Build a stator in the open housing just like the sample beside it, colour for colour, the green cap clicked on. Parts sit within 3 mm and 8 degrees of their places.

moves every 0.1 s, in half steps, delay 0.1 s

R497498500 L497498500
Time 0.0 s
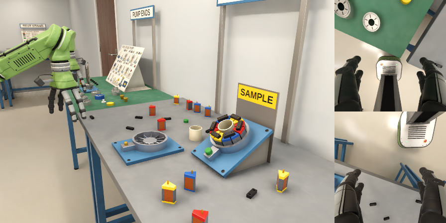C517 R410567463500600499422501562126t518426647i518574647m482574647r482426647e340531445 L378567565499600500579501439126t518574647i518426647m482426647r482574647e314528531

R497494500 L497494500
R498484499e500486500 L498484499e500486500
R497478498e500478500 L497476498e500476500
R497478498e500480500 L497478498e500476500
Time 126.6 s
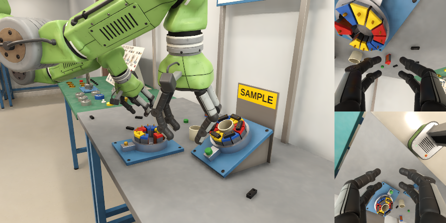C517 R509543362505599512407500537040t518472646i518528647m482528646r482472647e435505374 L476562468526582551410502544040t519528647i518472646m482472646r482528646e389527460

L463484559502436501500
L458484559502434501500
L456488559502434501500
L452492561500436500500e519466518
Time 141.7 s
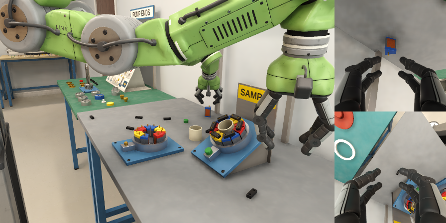C517 R551543351505599512407500537040t518472646i518528647m482528646r482472647e478505364 L548575530512582556402501519040t519528647i518472647m482472647r482528647e467507475

L495526497
L497518498
L497510498
Lt500497500i500503500m500503500r500497500
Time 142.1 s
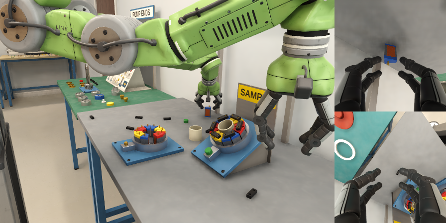C517 R551543351505599512407500537040t518472646i518528647m482528646r482472647e478505364 L548580530512582556402501519040t519528647i518472647m482472647r482528647e469507475

Lt500491500i500509500m500508500r500492500
Lt500494500i500506500m500506500r500494500
Lt500491497i500513496m500513496r500487496
Lt500481492i500527488m500527488r500473488
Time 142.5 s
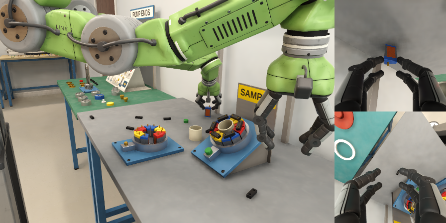C517 R551543351505599512407500537040t518472646i518528647m482528646r482472647e478505364 L548580530512582556402501519027t519521647i518478647m482478647r482522647e469507475

Lt500471485i500540477m500539478r500461478
Lt500471485i500541476m500532481r500468481
Lt500469484i500542475
L496494499t500470485i500541476m500525485r500475485
L492482497500502500500
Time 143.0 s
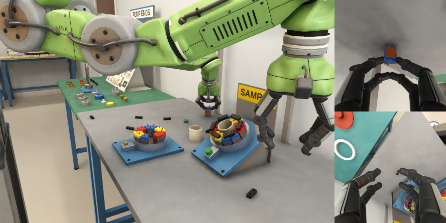C517 R551543351505599512407500537040t518472646i518528647m482528646r482472647e478505364 L548580530512582556402501519021t519519645i518481645m482495640r482505640e469507475

L490468493t500472486i500540477m500524486r500476486
L480458476500506500500t500473487i500539479m500522487r500478487
L470452456500512500500t499474487i500538479m500521487r500479487e447530475
L456456434500520500500t499475488i500537481m500521488r500480488
